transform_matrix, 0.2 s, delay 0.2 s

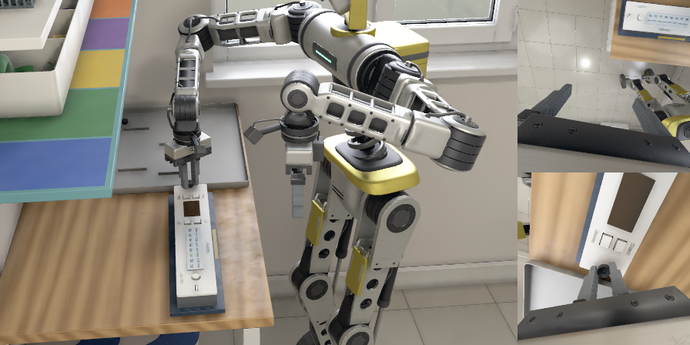R 405 -148 65, 0 -1 -100, 96 27 0, 21. L 358 380 319, 0 0 -100, -42 -91 0, 110. Base. Camera 894 1469 1075, -33 -80 -51, -92 39 -1
right matrix: -0.273 0.962 0.002 0.405 0.962 0.273 -0.006 -0.148 -0.007 0.000 -1.000 0.065; gripper: 0.021
left matrix: 0.906 -0.424 -0.002 0.358 -0.424 -0.906 -0.001 0.380 -0.001 0.002 -1.000 0.319; gripper: 0.110
base: 0.000 0.000 0.000

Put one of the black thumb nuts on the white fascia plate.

right matrix: 0.465 0.886 0.004 0.405 0.886 -0.464 -0.010 -0.147 -0.007 0.008 -1.000 0.063; gripper: 0.016
left matrix: 0.906 -0.424 -0.002 0.358 -0.424 -0.906 -0.001 0.380 -0.002 0.002 -1.000 0.319
